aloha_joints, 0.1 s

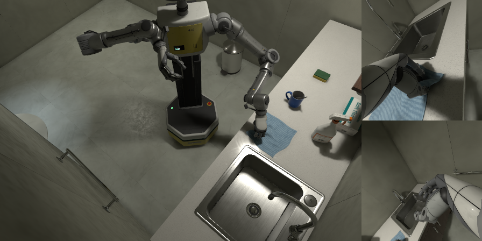R joints 101 70 -55 128 -114 73 -39, 532 -44 543, 40 77 -50, 88 -47 0, 48, tips 13 19 134, 25 83 135, 6 83 135, -11 84 131. L joints 20 54 -34 103 32 -58 41, 640 386 17, 0 0 -100, -100 4 0, 20, tips 15 -31 135, 25 -67 136, 6 -67 135, -11 -66 131. Torso joints 856. Camera 1324 -28 1404, -52 -4 -86, 7 99 -9
[0.352, 0.947, -0.592, 1.803, 0.563, -1.013, 0.721, 0.19, 0.015, -0.031, 0.135, 0.025, -0.067, 0.136, 0.006, -0.067, 0.135, -0.011, -0.066, 0.131, 1.770, 1.224, -0.968, 2.238, -1.995, 1.270, -0.683, 0.46, 0.013, 0.019, 0.134, 0.025, 0.083, 0.135, 0.006, 0.083, 0.135, -0.011, 0.084, 0.131, 0.856]

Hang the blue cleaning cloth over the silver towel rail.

[0.350, 0.943, -0.595, 1.797, 0.563, -1.011, 0.719, 0.08, 0.016, -0.038, 0.134, 0.025, -0.060, 0.135, 0.006, -0.062, 0.135, -0.011, -0.061, 0.131, 1.770, 1.223, -0.968, 2.237, -1.995, 1.270, -0.684, 0.46, 0.013, 0.018, 0.134, 0.025, 0.083, 0.135, 0.006, 0.083, 0.135, -0.011, 0.084, 0.131, 0.856]
